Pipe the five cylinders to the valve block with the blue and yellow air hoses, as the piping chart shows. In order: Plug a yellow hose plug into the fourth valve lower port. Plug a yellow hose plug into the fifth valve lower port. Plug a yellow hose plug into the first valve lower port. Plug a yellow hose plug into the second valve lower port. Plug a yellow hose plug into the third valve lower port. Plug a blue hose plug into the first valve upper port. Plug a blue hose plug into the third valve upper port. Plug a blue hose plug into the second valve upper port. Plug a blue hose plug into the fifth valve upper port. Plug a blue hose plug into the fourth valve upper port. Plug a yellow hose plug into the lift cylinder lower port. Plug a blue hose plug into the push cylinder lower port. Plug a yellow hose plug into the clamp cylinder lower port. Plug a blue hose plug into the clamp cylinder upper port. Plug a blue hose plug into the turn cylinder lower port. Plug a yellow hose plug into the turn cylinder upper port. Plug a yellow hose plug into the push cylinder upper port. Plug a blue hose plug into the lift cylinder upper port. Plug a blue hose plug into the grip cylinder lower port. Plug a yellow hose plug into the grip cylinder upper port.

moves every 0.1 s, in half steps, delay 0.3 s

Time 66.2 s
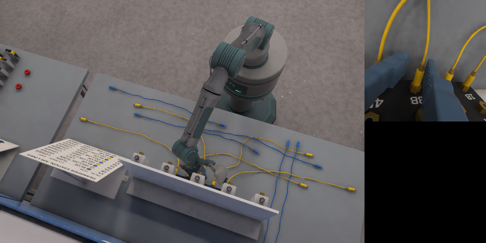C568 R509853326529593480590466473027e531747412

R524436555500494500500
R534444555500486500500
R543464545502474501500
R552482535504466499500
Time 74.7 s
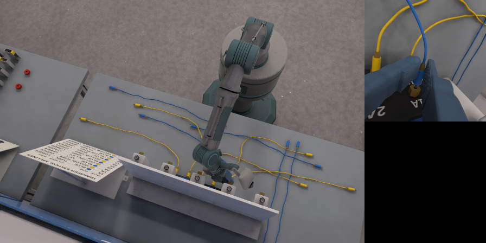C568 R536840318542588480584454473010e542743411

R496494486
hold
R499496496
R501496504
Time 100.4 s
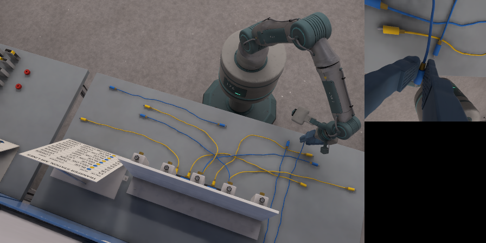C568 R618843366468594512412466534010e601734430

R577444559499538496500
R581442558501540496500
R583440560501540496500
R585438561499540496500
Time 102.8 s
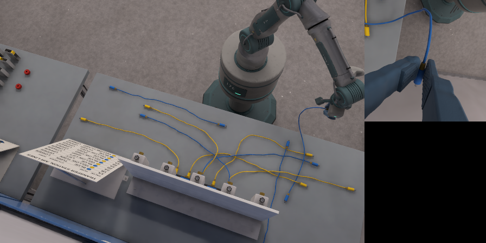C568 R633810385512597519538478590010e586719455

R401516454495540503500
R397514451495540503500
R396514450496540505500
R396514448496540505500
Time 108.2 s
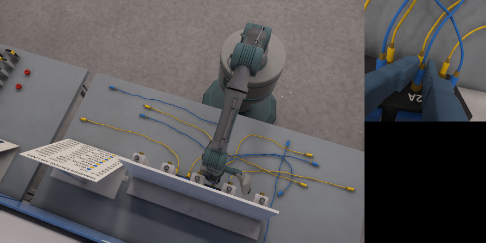C568 R521841321506599491594491468026e547748412

R501496502
R506492510
R509484521
R511466534
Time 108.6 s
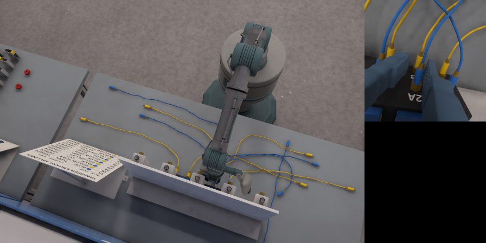C568 R521841320506599491594491468026e547748412

R512448545
R514438556501496498500
R514442560501492498500
R512464561501482496500
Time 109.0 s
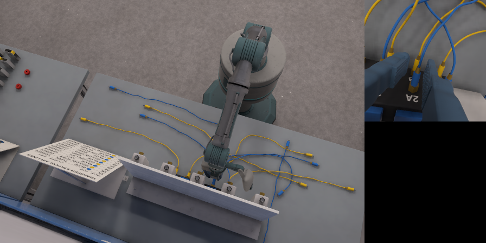C568 R523835326506599491594491468026e549742418

R511484559502472494500
R506502560502466494500
R507506558502464494500
R507508558502464494500
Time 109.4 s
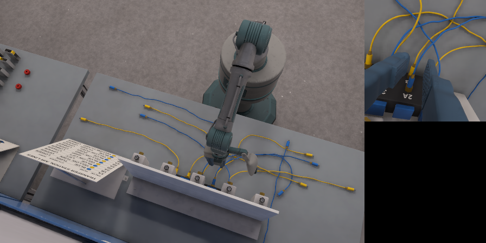C568 R526828337509599492597489479026e551733427

R506510554504466495500
R502506536503478497500
R501502517
hold
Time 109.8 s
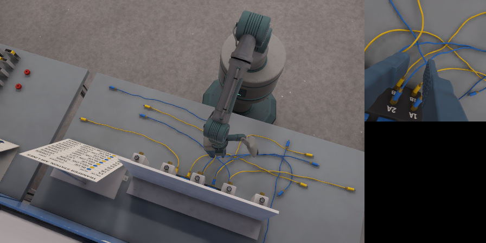C568 R527830348514599495599486504026e551730433

hold
B504501500
B516503500
B528506500
R497500497501500498500 B534507500
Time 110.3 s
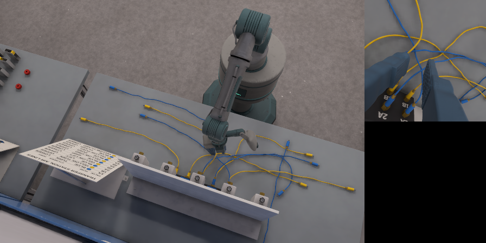C568 R528830350515599497599485507026e551730433

B526505500
hold
hold
hold
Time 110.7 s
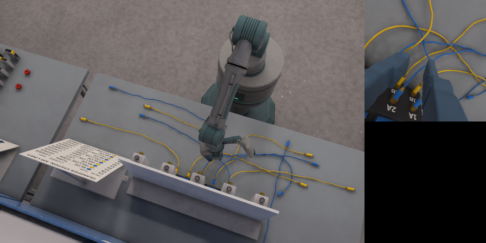C568 R523831340516599497598484507026e546730422

hold
hold
hold
hold
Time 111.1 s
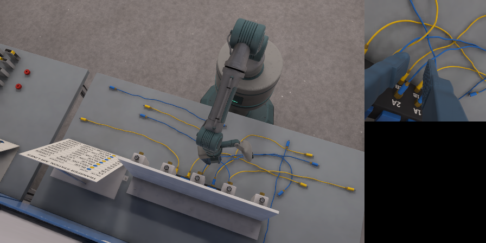C568 R522830339516599497598484507026e546730422

R504502524501486498500
R506506545501470496500
R506508560502462494500
R506508562502462494500
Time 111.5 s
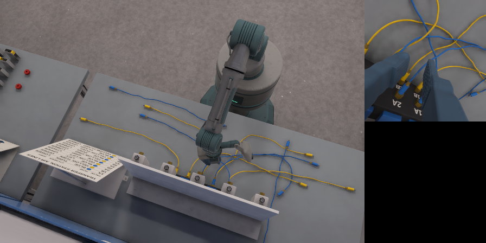C568 R522830339516599497598484508026e546730423

R505512564504462493500
R505512564506460493500
R508512562505460495500
R508512562505460495500
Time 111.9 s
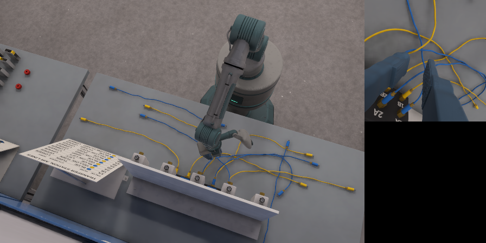C568 R524833350520598502593481532026e546727427

R508510562505462495500
R506508562507462496500
R508510562507462498500
R508510562507460498500
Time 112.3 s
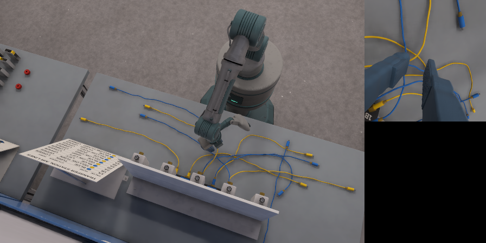C568 R525835362522597511579476556026e546725430

R508510560507460498500
R508510560507460498500
R508512560507462498500
R508512560507462498500
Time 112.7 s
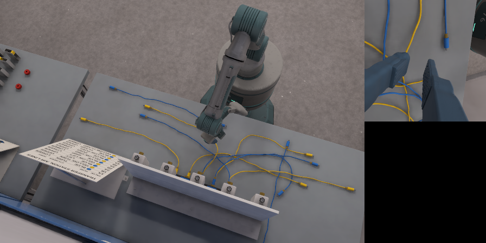C568 R526838374519596520561472574026e548723433

R505518555506466500500
R506526547506470500500
R504536532504480499500
R503540518502490501500
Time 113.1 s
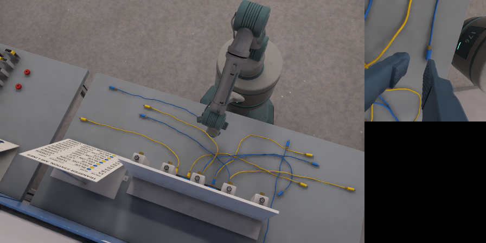C568 R528841386514595529538468586026e550722436

R502528507
hold
R499498502500500500500
hold
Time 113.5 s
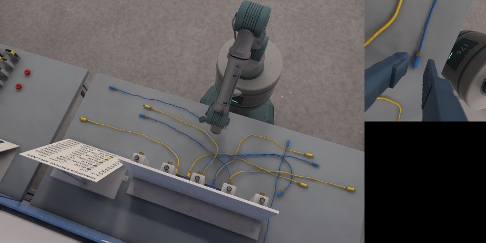C568 R529848391511594533528466590026e550723434

hold
R500518508500500500487
R498536514
R498544514500498500500
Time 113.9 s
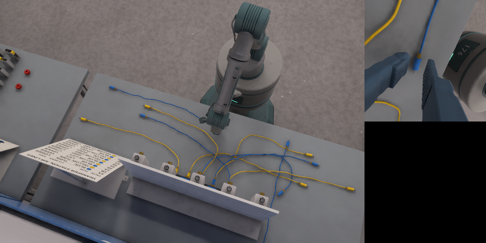C568 R529849392511594533528466590026e550723434

R500536508
R503528505
R501522502
R501514502
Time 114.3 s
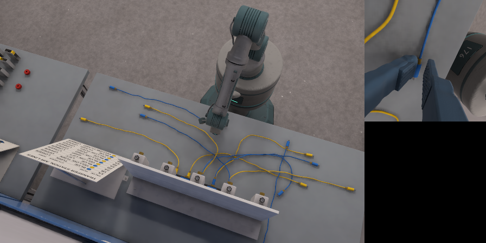C568 R528856393511594533527465590013e548725430

hold
hold
R499502502500500500493
R499502502500500500493
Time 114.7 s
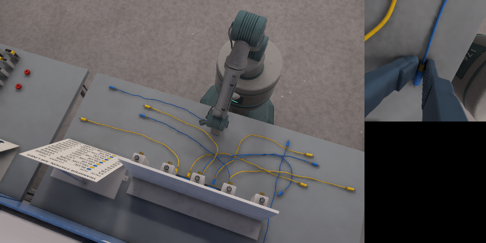C568 R528859394510594533527466590013e547726428

R499502502500500500493
R501502502500500500495
R500498500498500499495
R496468499498500499495
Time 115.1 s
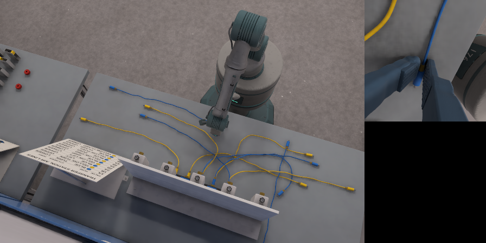C568 R528859394510594533527465590010e547726428

R489436495
R479414492
R474422489
R479450492
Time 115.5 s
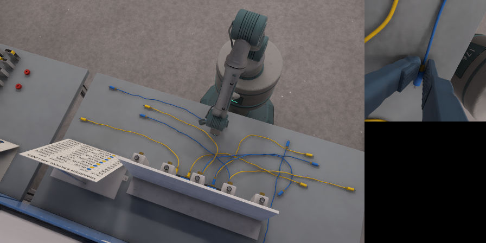C568 R528854393510594532527466590010e548724432

R490478497
hold
hold
hold
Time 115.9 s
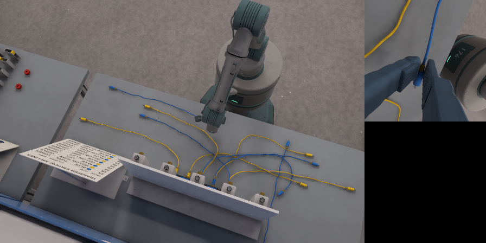C568 R524843391510594532527466590010e549722436

R489494489502516499500
R476488475505532497500
R467486464505540497500
R467486462503540497500
R467484462503540497500
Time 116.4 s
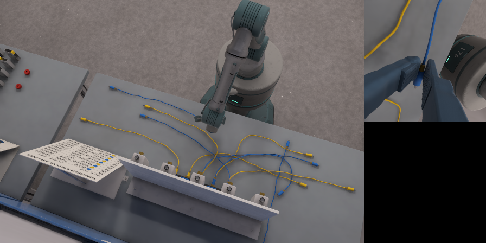C568 R522843390513594533533465588010e547724434

R467484462501542496500
R467484464501542496500
R468484464502540494500
R467486464502540494500
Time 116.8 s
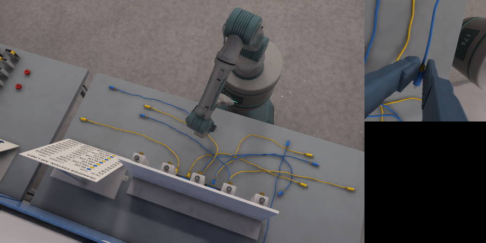C568 R516840382524592531555461574010e540728429

R467486462501540496500
R468486464501540496500
R469484462499540496500
R469486462500542494500
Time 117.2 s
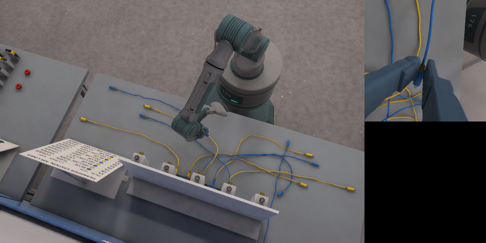C568 R509837374535591524572458555010e533732426

R467486462500542494500
R467486462500540494500
R467484462499540496500
R467484462499540496500
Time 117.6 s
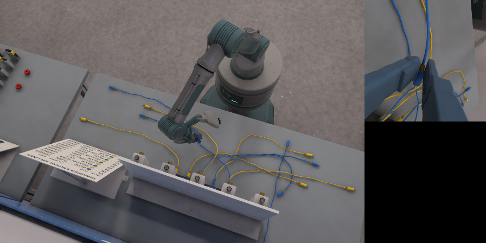C568 R502835366544589513583454532010e527736424

R469484462497540495500
R467486462497540495500
R466484459497542495500
R466488459497540497500
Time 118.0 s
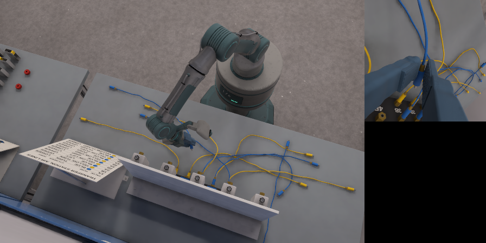C568 R495832358549587500587451508010e522739423

R466494457495538496500
R471514457497530497500
R474534458496520499500
R482550462498510499500
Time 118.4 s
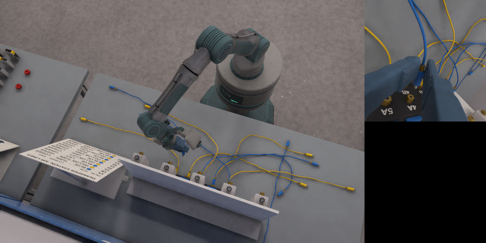C568 R488830350550586485584448485010e518742423

R490550470
R497532482
hold
hold
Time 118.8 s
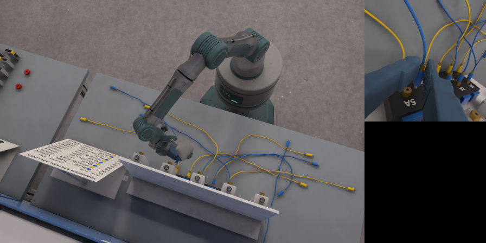C568 R483837342549584478581447475010e513749419

hold
hold
hold
hold
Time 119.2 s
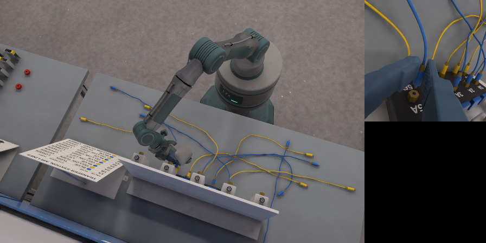C568 R483840340549584478581447475010e513749418

R502498501
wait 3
R502496494
R500496485
R499496481
R499496483
R497496487
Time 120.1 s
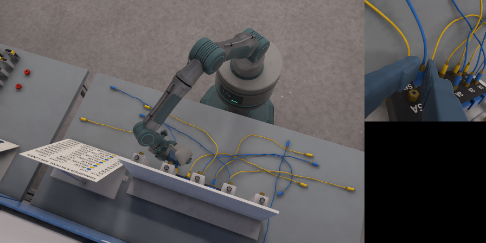C568 R482840339549585478581447475010e512750417

R498496485
R497496482
R497496482
R498496485
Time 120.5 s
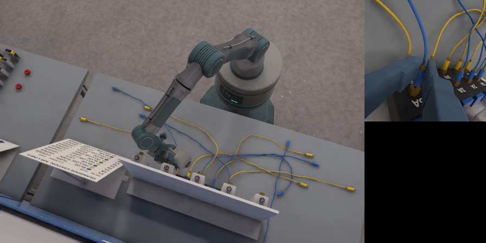C568 R482840336549585478581447475010e512753415

hold
R501498496
R503498503
R503496505
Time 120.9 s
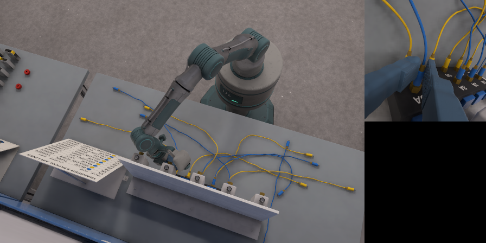C568 R481840335549585479581447475010e511755414

hold
hold
hold
R503496503499500502516
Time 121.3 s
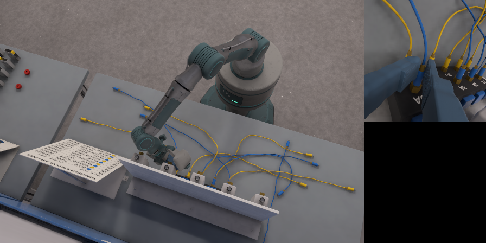C568 R481840335549585478581447475010e511753415

R504496501
hold
R502498499
hold
R504498501
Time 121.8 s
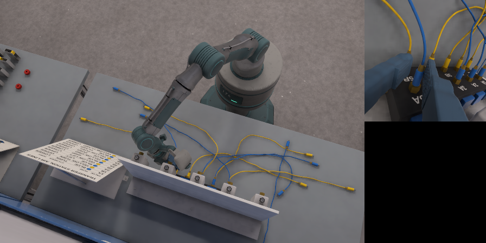C568 R482840335548585478581447475026e512753415

R506492510
R509484519
R513462535
R520442547500498500500
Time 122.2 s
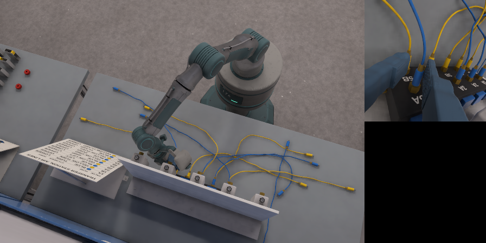C568 R482840335548585478581447475026e512752415

R527434553500494500500
R534444549500486500500
R544468537502474501500
R554488523504466501500
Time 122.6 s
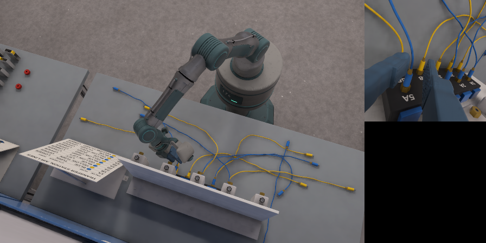C568 R485830343548585478582447476026e517743422

R559502512503460503500
R559504510501458502500
R561504513501458502500
R560506515501458502500
